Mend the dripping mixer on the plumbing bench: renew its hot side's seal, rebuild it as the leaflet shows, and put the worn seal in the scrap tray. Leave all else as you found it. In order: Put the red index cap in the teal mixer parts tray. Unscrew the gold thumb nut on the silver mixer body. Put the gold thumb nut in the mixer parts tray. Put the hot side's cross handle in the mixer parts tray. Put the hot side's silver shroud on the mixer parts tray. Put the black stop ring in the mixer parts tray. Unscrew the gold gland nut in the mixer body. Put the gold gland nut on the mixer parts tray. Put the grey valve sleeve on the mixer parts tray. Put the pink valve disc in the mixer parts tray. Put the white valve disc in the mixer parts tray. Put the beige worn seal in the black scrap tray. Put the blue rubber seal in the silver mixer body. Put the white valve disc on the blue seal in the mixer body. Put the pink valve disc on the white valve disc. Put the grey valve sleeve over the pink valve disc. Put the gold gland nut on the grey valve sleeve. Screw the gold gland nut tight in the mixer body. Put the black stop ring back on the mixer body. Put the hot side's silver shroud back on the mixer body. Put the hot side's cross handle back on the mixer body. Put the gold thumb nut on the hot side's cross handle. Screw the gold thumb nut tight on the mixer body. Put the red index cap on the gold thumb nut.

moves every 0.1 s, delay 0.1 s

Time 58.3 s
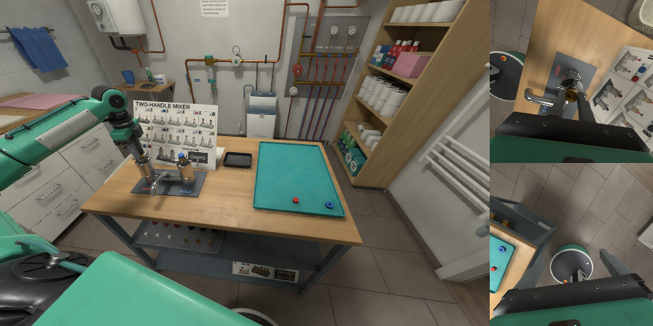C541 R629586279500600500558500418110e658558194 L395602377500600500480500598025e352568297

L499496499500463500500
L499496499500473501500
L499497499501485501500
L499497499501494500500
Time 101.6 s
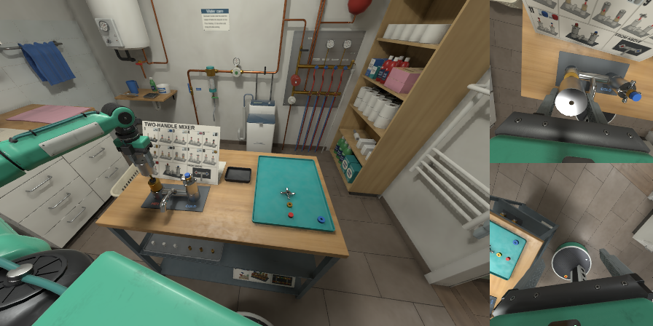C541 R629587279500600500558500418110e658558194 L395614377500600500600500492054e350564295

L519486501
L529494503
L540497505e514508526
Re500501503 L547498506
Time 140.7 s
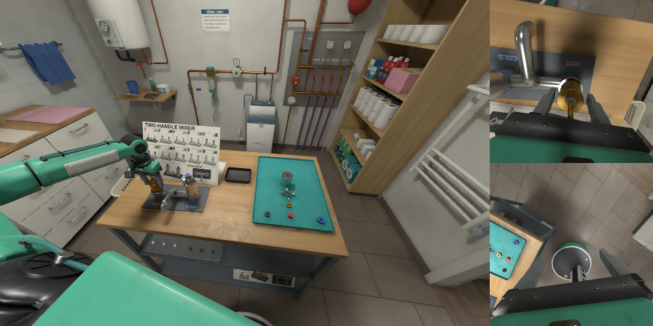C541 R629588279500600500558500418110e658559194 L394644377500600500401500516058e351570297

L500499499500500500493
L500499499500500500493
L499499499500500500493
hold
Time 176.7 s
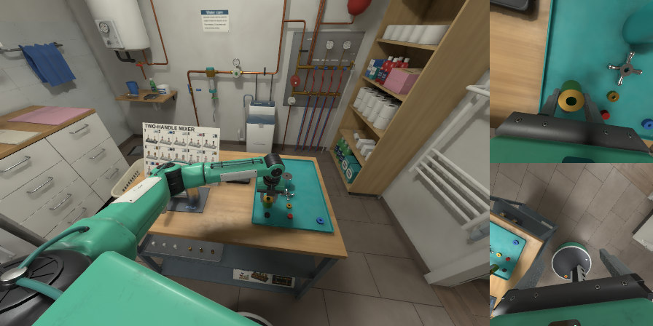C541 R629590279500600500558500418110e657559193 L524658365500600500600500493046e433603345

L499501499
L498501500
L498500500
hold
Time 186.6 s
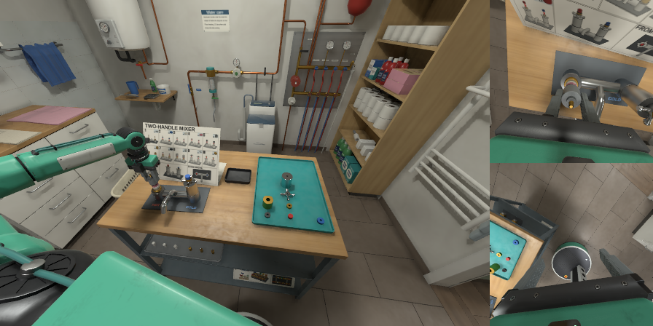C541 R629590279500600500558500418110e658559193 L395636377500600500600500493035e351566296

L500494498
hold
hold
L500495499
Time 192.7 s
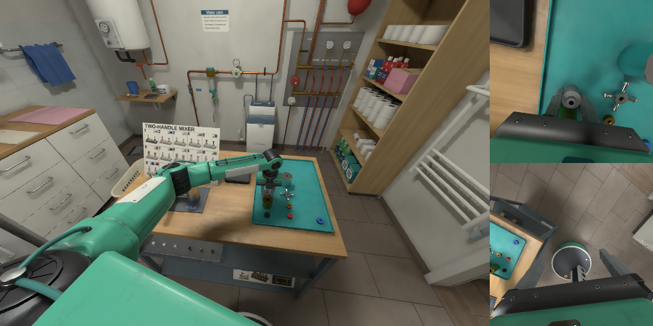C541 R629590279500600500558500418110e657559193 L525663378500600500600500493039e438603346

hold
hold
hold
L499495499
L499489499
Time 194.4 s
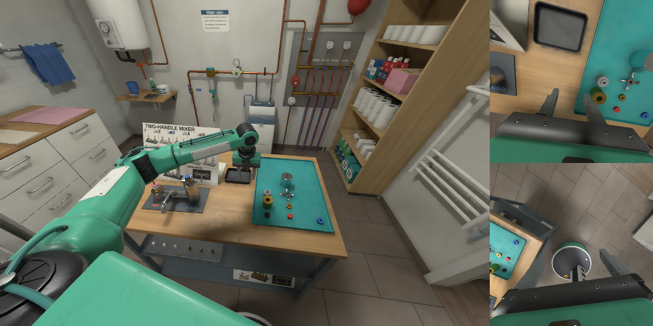C541 R629590279500600500558500418110e657559193 L497633378500600501600500492050e410590345

L448485499
L447484499499499500503
L446485499e460484480
L446486499500500500495
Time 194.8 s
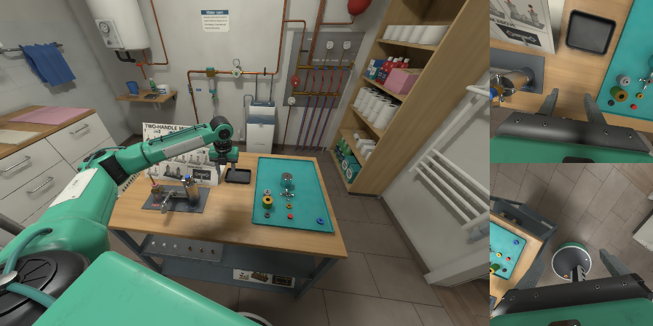C541 R629590279500600500558500418110e657559193 L475626378500600500600500492053e391586338

L447487499
L447490499
L447493500500500501505
L446495500
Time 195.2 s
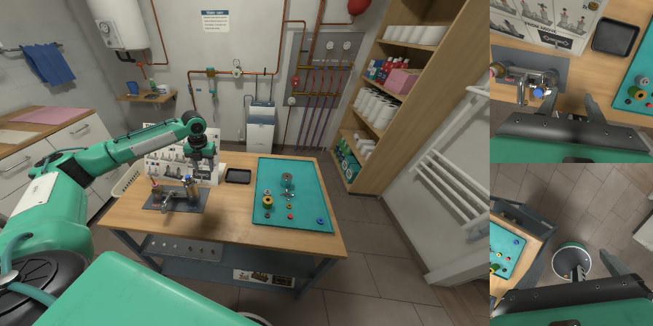C541 R629590279500600500558500418110e657559193 L452621378501600501600499492053e375579327

L445497499
L445498499
L445500498
L446500498
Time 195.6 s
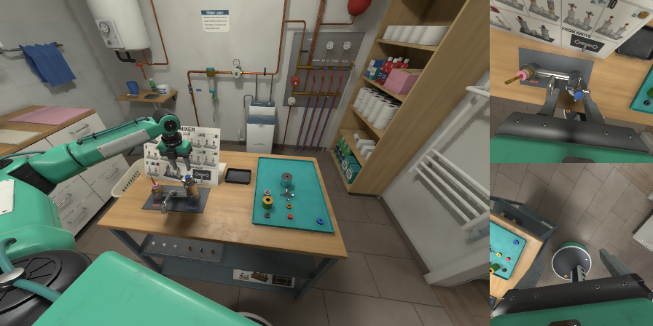C541 R629590279500600500558500418110e657559193 L429620378500600501600500492048e362574314

L446499498
L449499499500500500500
L456500499
L464503499
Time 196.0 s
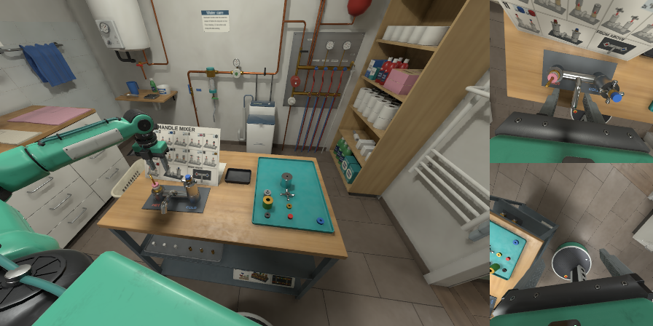C541 R629590279500600500558500418110e658559193 L406620377500600500600500492048e353567301

L476510499
L486516499
L493519499
L498520499
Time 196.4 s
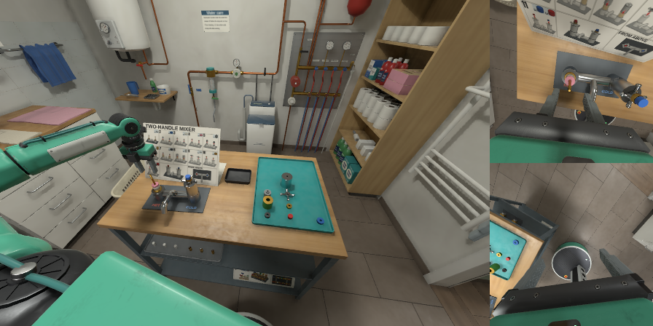C541 R629590279500600500558500418110e658559194 L395625377500600500600500492048e351565296

L500520499
L501519500
L500519499
L500518499
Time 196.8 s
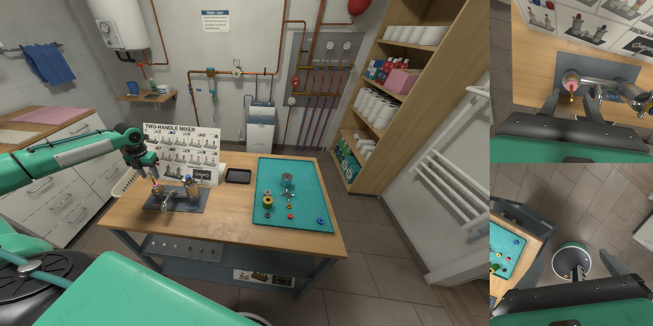C541 R629590279500600500558500418110e658559194 L394634377500600500600500492048e351566296

L500518499
L500517499
L500513499
L500508498
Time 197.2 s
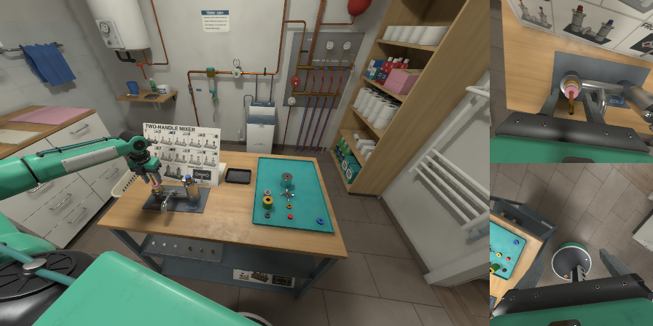C541 R629590279500600500558500418110e658559193 L394642377500600500600500492048e351567297

L500504498
L500503499
hold
hold
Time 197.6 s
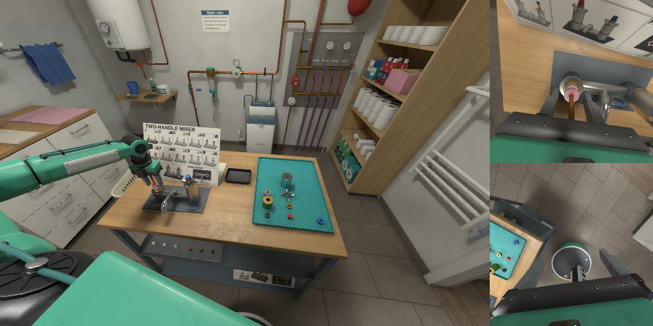C541 R629590279500600500558500418110e658559194 L394645377500600500600500492048e351568297

L500499499500500500494
hold
hold
L500499499500500500494
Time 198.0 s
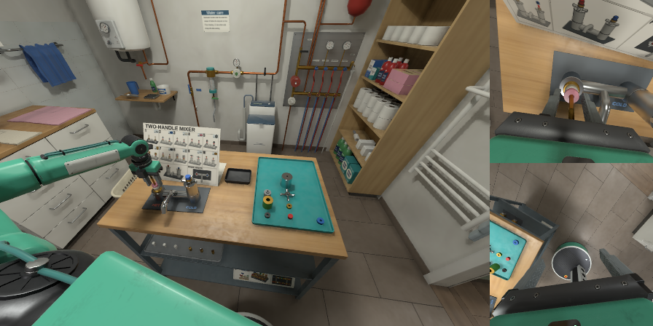C541 R629590279500600500558500418110e658559193 L394645377500600500600500492042e351568297

hold
L500499499500500500494
hold
L500499499500500500494
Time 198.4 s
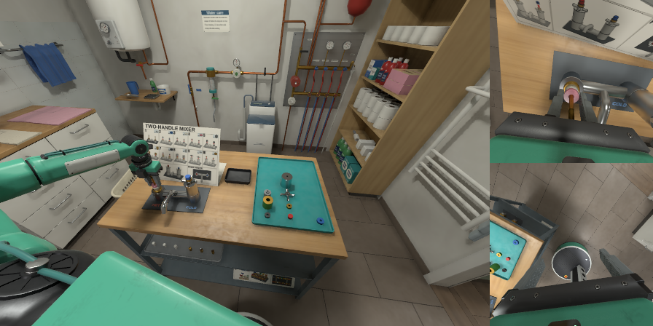C541 R629590279500600500558500418110e658559193 L394645377500600500600500492030e352568297

hold
hold
hold
L500499499500500500494
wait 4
L501499498
hold
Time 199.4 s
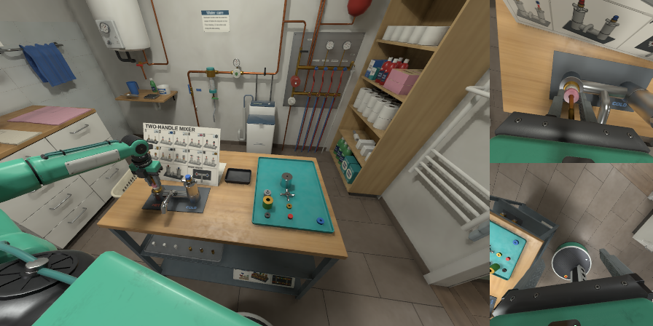C541 R629590279500600500558500418110e658559193 L394645377500600500600500492029e352568298

hold
L501495499
L500492499
L500489498
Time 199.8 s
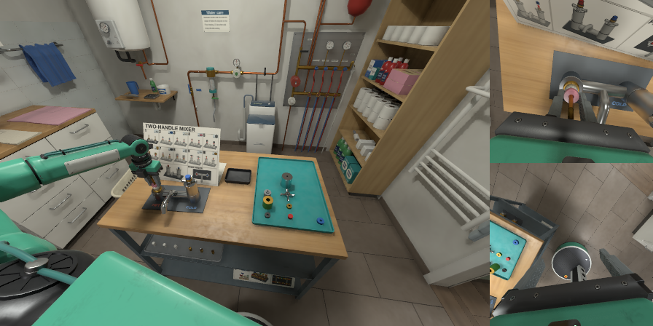C541 R629590279500600500558500418110e658559193 L395644377500600500600500492029e352568297

L500488498
L501488499
L500488499
L500487499
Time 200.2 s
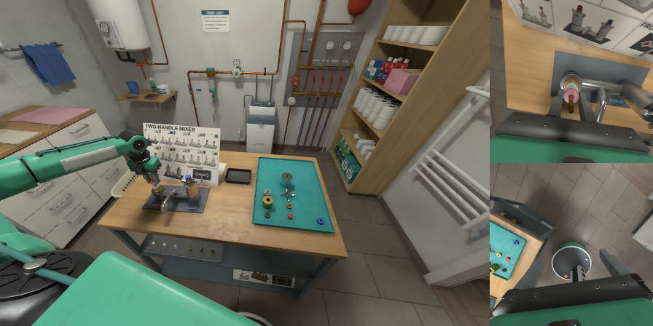C541 R629590279500600500558500418110e658559193 L395640377500600500600500492029e351567297

L500487499
L501488499
L501488499
L501487498
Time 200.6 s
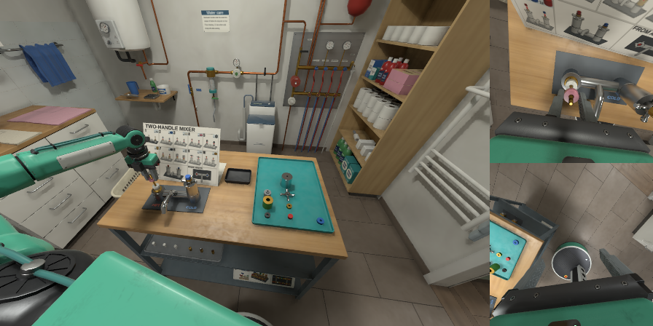C541 R629590279500600500558500418110e658559193 L395635377500600500600500492029e351566296

L501487498
L501488498
L501488498
L501488498
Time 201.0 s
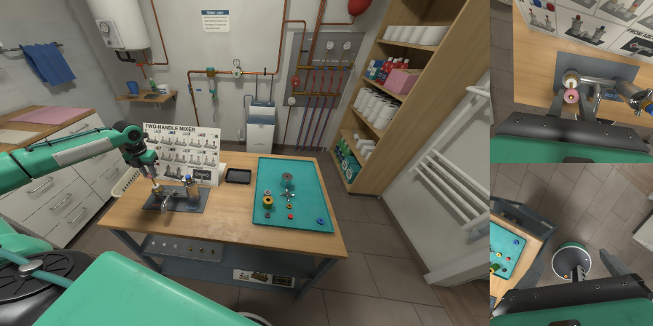C541 R629590279500600500558500418110e658559193 L395630377500600500600500492029e351565296

L501487498
L501485498
L502483499
L507483500
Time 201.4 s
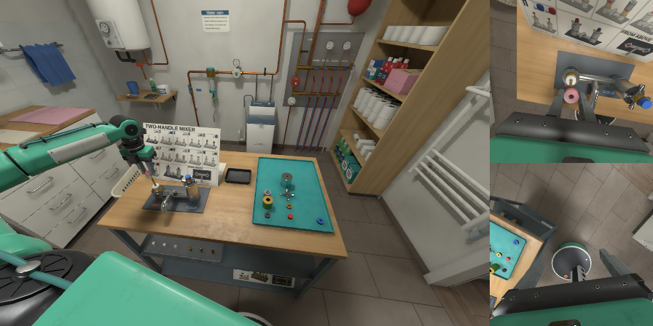C541 R629590279500600500558500418110e658559194 L395624377500600500600500492029e350565295

L513485501
L524490502
L534496503
L543499504e515511526
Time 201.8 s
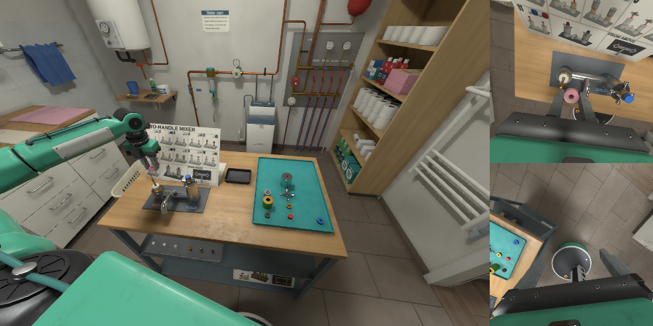C541 R629590279500600500558500418110e658559194 L403619378500600500600500492029e352566299

Re500501502 L549500505
L553499505e523514533
Re500503503 L554499505
L554497506e529511535
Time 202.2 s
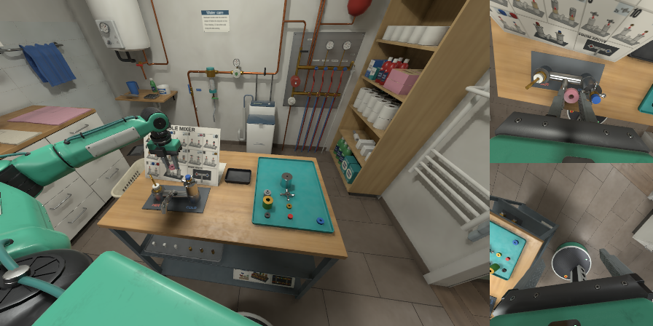C541 R629591279500600500558500418110e657560193 L424620380500600500600500492029e360574311

L554501504
L554500505
L553505504
L553507505
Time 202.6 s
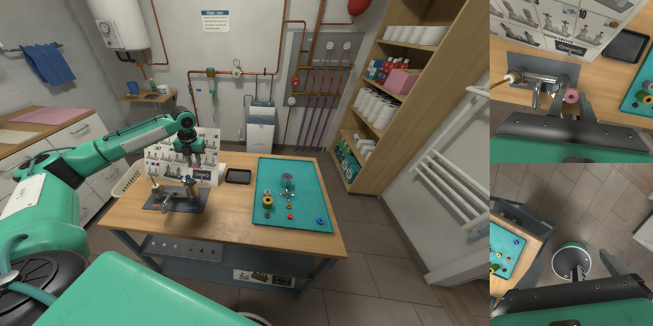C541 R629590279500600500558500418110e657559193 L447620383500600500600500492029e373578325

L552510505
L550513504e538510524
L549515504
L549516504
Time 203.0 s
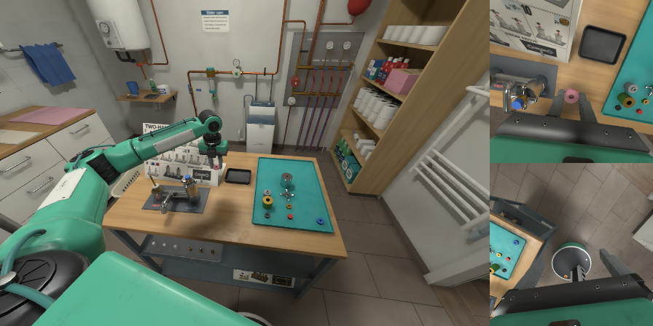C541 R629590279500600500558500418110e657559193 L469625385499600500600501492029e389584337

L549518504
L549519505
L549519505
L550519504
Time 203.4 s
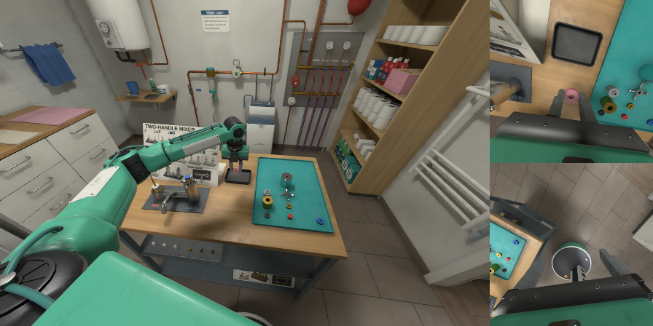C541 R629590279500600500558500418110e657559193 L491633388499600499600501492029e407589344

L550519503e547507510
L549519503
L547518505501500499500
L542522505
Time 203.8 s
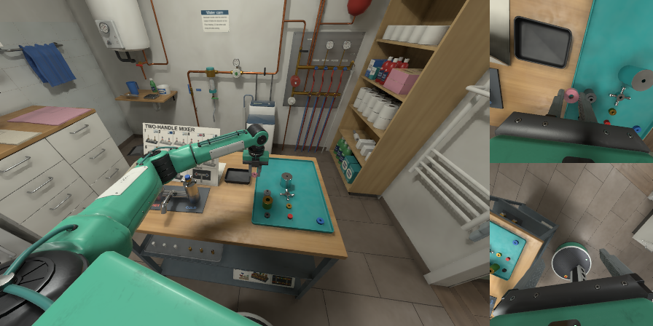C541 R629590279500600500558500418110e657559193 L512642390499600499600501492029e426592349

L535526504
L523531502
L512532501
L503529501
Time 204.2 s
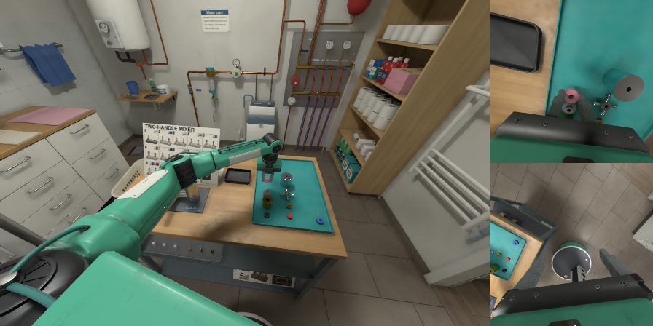C541 R629590279500600500558500418110e657559193 L526654391500600500600500492029e442597348

L500522500
L498515500
L498508500
L498505499
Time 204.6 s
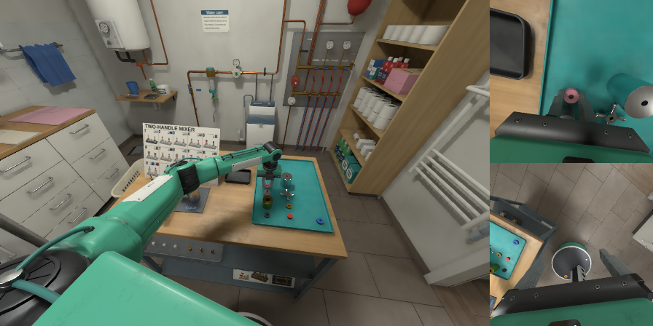C541 R629590279500600500558500418110e657559193 L526663392500600500600500492029e445601346

L499503499
L499503499e503498501
L499503499
L499502500
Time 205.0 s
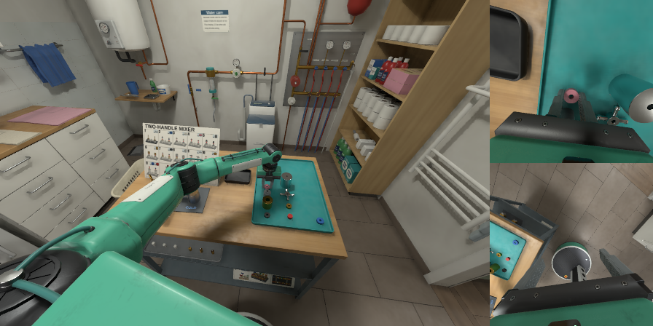C541 R629590279500600500558500418110e657559193 L526665392500600500600500492029e445602346

L499502500
hold
hold
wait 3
L497499500
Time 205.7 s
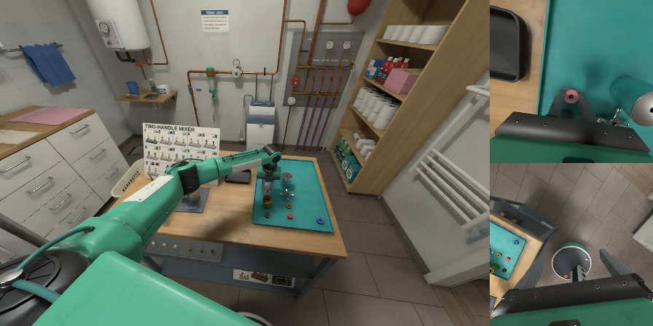C541 R629590279500600500558500418110e657559193 L526666392500600500600500492029e445602346

hold
hold
hold
L499500499500500500519
hold
